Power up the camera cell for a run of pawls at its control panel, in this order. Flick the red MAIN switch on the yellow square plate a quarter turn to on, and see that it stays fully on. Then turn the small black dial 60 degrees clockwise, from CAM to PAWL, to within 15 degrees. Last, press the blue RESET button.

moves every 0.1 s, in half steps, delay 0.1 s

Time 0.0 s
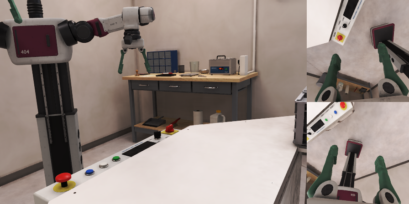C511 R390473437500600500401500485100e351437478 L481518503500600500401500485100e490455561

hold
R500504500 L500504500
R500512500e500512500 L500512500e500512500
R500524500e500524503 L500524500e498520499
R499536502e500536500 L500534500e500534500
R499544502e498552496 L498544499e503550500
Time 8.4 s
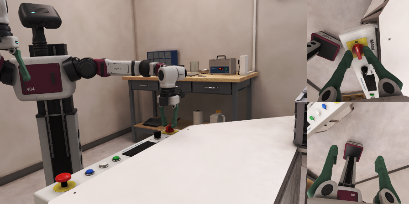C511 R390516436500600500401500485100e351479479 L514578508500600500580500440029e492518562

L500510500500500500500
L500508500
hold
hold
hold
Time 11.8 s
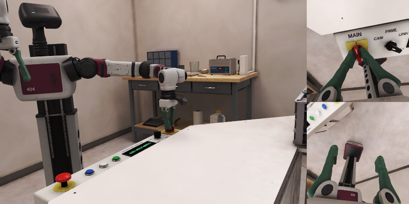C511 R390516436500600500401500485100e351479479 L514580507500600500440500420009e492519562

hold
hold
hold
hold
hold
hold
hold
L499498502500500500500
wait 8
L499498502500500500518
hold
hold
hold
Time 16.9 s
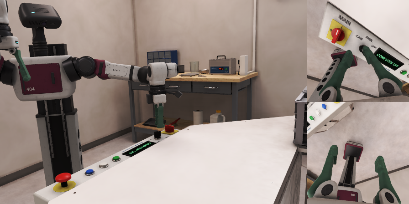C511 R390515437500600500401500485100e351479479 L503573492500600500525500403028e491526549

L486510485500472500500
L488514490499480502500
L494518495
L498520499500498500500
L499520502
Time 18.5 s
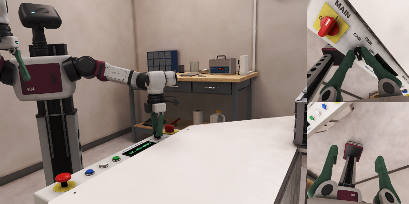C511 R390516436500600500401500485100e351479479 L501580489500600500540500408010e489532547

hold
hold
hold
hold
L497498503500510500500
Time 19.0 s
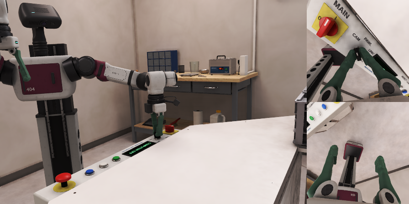C511 R390516436500600500401500485100e351479479 L501580489500600500539500408009e489532547

L496498505500520500500
L496498505500532500500
L496498505502542501500
L496498505502548501500
L496498505500548500500
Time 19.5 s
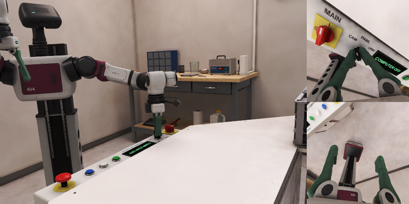C511 R390516436500600500401500485100e351479479 L501580489500600500505500400009e489532547

L496498505500546500500
L496498505500546500500
L496498505500548500500
L496500505501548498500
L496500505501546498500
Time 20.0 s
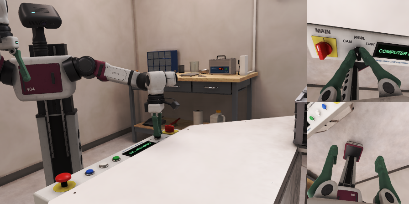C511 R390516436500600500401500485100e351479479 L501580489500600500467500406009e489532547

L498500506502544501500
L498500506502538501500
L498500506502526501500
L498500506500514500500
hold
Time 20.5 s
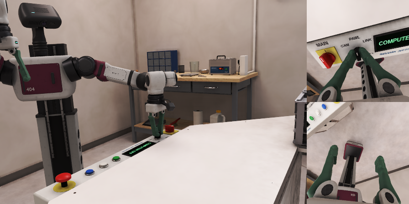C511 R390516436500600500401500485100e351479479 L501580489500600499441500419009e489532547

hold
L499498502500500500500
hold
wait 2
L500498503500500500517
hold
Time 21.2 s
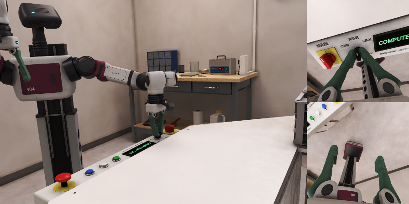C511 R390516436500600500401500485100e351479479 L501580489500600499441500419009e489532547

hold
hold
hold
hold
hold
L499494502
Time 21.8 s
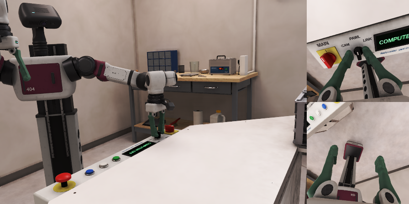C511 R390516437500600500401500485100e351479479 L501580489500600499441500419026e489532547

L497484503
L497476503
L499472502
L500472500503500500500
L500476500
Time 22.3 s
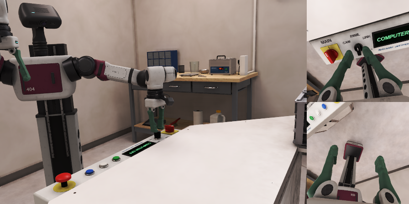C511 R390515437500600500401500485100e351479479 L501573489500600500441500419026e490529547

L500486497500500500500
hold
hold
L494500495
L488500487
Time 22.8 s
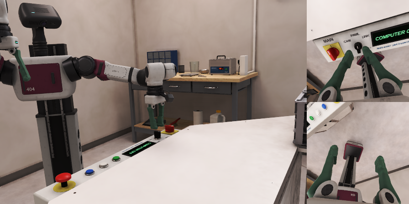C511 R390515437500600500401500485100e351479479 L500572489500600500441500419026e490528546

L484498478497500500500
L481496473496500499500
L475498465496500499500
L469498457494500500495
L462500449493500499500
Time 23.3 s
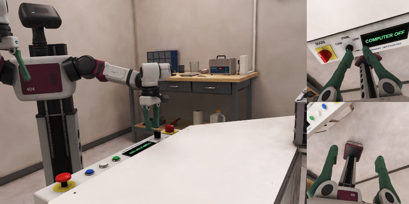C511 R390515437500600500401500485100e351479479 L493572479500600496441497419026e488532539

L459502443493500499489
L458502442493500499500
L459500443493500499494
L459500443491500498500
L456500444490500499500
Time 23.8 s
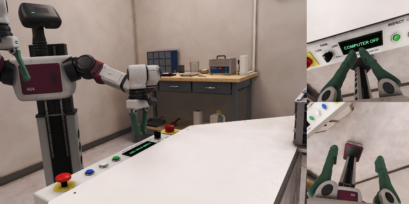C511 R390516436500600500401500485100e351479479 L483572464502599490441493420008e481538526

L456502444490502499500
L458504442493500499492
L460506439493500499500
L463504436491500498500
L460504439491500498500
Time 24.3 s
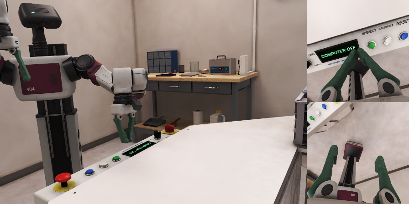C511 R390516436500600500401500485100e351479479 L471574446503598482440487421000e471542513

L458506442493500499500
L458508442492500501500
L458508442490500499500
L456506441491500498500
L457504439491500498500
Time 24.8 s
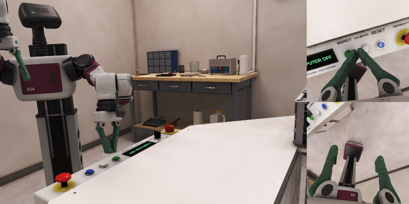C511 R390515437500600500401500485100e351479479 L461576431503597476440483422000e460542501

L462502446491500498500
L468502454493500499500
L473502464494500500500
L478500470494500500500
L483498477
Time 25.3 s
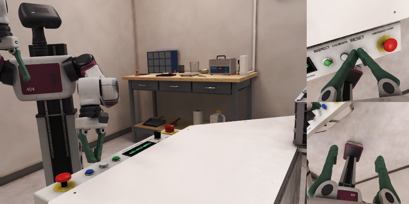C511 R390516436500600500401500485100e351479479 L452576419504596471440479423000e452538494

L489498485496500499500
L494500492
hold
hold
hold
L500502500
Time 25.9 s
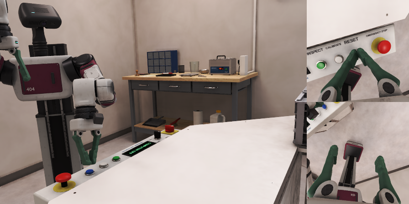C511 R390516437500600500401500485100e351479479 L450576417505595469440478423000e450537493

L500506500
L498510499
L500512497
L501512498
L500508500
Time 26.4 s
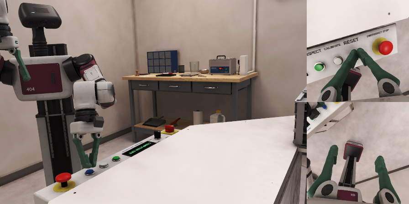C511 R390516437500600500401500485100e351479479 L451579417504595469440478423000e450538493

L502506501
L502504501
L500504500
hold
L499502502
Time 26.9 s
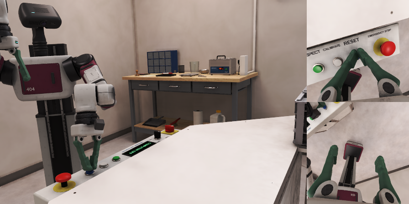C511 R390516437500600500401500485100e351479479 L451580417504595469440478423000e450539493

L499504502
hold
L500506500
L499506502
L497506500
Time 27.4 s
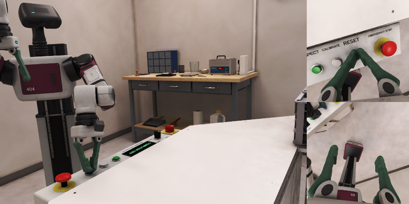C511 R390515437500600500401500485100e351479479 L450582417505595469440478423000e449539493

L497506500
L500506500
L500506500
L500508500
L500510500
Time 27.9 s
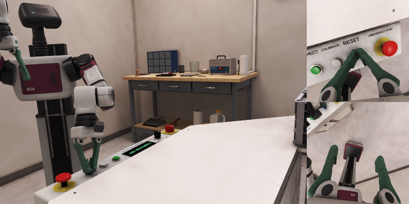C511 R389515437500600500401500485100e351479479 L450582417505595469440478423000e449539493

L501512498
L503514500
L501502498
hold
hold
hold
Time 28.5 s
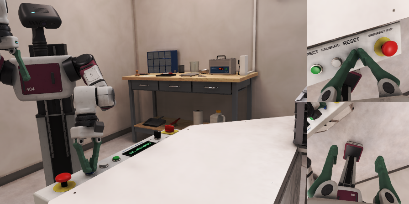C511 R390516437500600500401500485100e351479479 L450582417504595469440478423000e449539493

hold
hold
L502496501
L502488501
L502478501
